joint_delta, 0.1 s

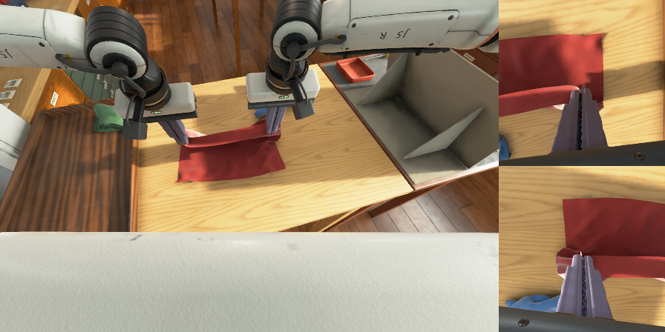R joints 101 23 -102 103 -94 77 -106, 473 -57 132, 21 2 -98, -11 99 0, 2. L joints 107 43 -110 119 -95 76 -95, 438 172 127, 21 4 -98, -16 99 0, 2. Torso joints 358. Base. Head 0 60. Camera 137 0 510, 50 0 -87, 0 -100 0

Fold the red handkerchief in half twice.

R499499501496501499493498 L501505503494506498484498 B500500500
